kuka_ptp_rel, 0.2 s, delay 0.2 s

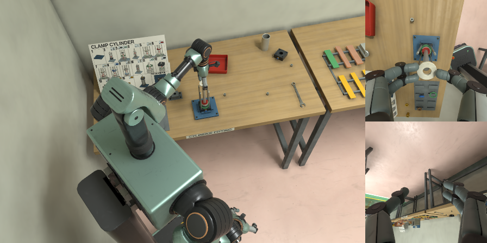R joints -46 -1 122 9 -46 -108, 284 -208 946, 51 12 -85, -23 97 0, 70, tips 0 -44 145, 12 43 147, -12 43 147. L joints 33 18 70 16 -105 53, 574 381 1071, 0 0 -100, -51 -86 0, 29, tips 0 26 130, 12 -21 131, -12 -21 130. Torso joints 943. Base. Camera -69 -425 2317, 28 47 -84, 77 -63 -9

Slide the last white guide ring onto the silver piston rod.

R: GRIP(69.6)
L: PTP_REL {A1 0.85, A2 0.01, A3 -1.68, A4 0.22, A5 0.18, A6 -0.39}
L: GRIP(14.7)
